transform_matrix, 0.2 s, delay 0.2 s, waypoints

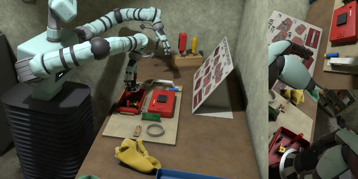R 461 53 127, 0 0 -100, -26 -97 0, 36, tips 13 13 104, 20 62 105, 5 62 106. L 550 321 202, 0 0 -100, -77 64 0, 81, tips 13 10 103, 18 -89 104, 3 -89 105. Base. Camera 834 -1054 769, -27 82 -50, 95 30 -1
right matrix: 0.967 -0.256 -0.002 0.461 -0.256 -0.967 -0.002 0.053 -0.002 0.003 -1.000 0.127; gripper: 0.036; thumb: 0.013 0.013 0.104; index: 0.020 0.062 0.105; middle: 0.005 0.062 0.106
left matrix: -0.643 -0.766 -0.002 0.550 -0.766 0.643 -0.001 0.321 0.002 0.001 -1.000 0.202; gripper: 0.081; thumb: 0.013 0.010 0.103; index: 0.018 -0.089 0.104; middle: 0.003 -0.089 0.105
base: 0.000 0.000 0.000

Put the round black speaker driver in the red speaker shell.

right matrix: 0.926 -0.377 0.004 0.458 -0.377 -0.926 0.001 0.062 0.003 -0.002 -1.000 0.097; gripper: 0.022; thumb: 0.014 0.032 0.100; index: 0.019 0.052 0.103; middle: 0.005 0.052 0.103
left matrix: -0.642 -0.767 -0.011 0.550 -0.767 0.642 -0.004 0.320 0.010 0.006 -1.000 0.202
base: 0.000 0.001 0.000
